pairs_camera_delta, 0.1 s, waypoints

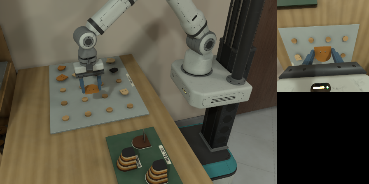R -195 -15 1016, 0 81 58, -94 19 -27, 57. Base. Camera 709, 0 -81 -58

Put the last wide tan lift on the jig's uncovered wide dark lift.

position x=+42 y=+20 z=-30 rotation rx=-0.5 ry=-17.5 rz=-12.5 grip=-10 | base forward=+0 left=+0 turn_left=+0.0
